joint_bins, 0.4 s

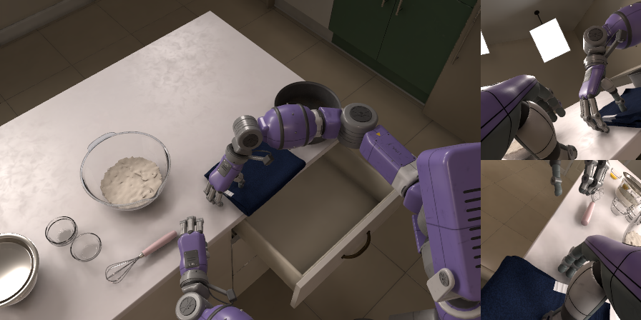R joints 113 63 -80 78 100 -68 -30, 573 -351 920, -11 -10 -99, 73 67 -15, 65, tips 15 7 125, 21 86 125, 4 87 125, -12 87 122. L joints 123 -1 -126 43 -138 -45 -104, 635 -192 979, 1 -73 -69, -24 66 -71, 45, tips 15 -17 124, 21 -77 125, 4 -77 125, -13 -78 121. Torso joints 372. Camera 510 310 2047, 3 -57 -82, -100 -5 0

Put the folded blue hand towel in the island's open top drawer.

130 125 126 126 124 122 130 148 128 132 128 128 123 128 128 124 128 128 124 128 128 128 128 127 128 128 128 121 128 128 128 128 128 128 128 128 128 128 128 128 128
